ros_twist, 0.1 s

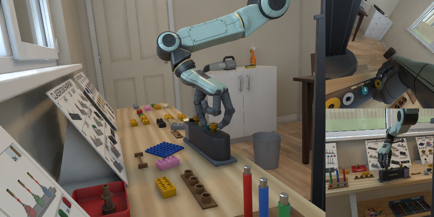R 508 -51 115, 1 1 -100, -49 87 0, 38, tips 19 28 149, 31 85 150, 8 85 150, -13 49 79. Base. Camera 955 542 325, -42 -88 -21, -89 45 -9

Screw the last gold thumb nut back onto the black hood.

twist: {linear: {x: 0.002, y: -0.006, z: -0.013}, angular: {x: -0.02, y: -0.05, z: 0.03}}
gripper: {position: 0.039}
thumb: {thumb_x: 0.000, thumb_y: 0.000, thumb_z: 0.000}
index: {index_x: 0.000, index_y: 0.000, index_z: 0.000}
middle: {middle_x: 0.000, middle_y: 0.000, middle_z: 0.000}
ring: {ring_x: 0.000, ring_y: 0.000, ring_z: 0.000}
cmd_vel: {linear: {x: 0.000, y: 0.000}, angular: {z: 0.00}}
